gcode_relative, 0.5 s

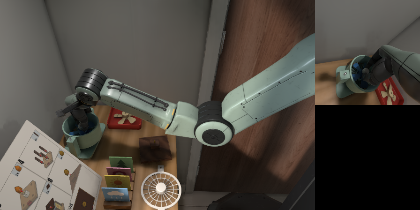R 762 -163 834, 2 1 -100, 66 -75 0, 7, tips 19 38 148, 21 74 149, 8 53 78, -14 51 69. Base. Camera 468 411 1426, 3 -76 -65, -100 -4 0

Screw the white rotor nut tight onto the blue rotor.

G91 G1 X-1.0 Y0.3 Z0.0 A0.5 B-0.1 C-20.4 S0.0
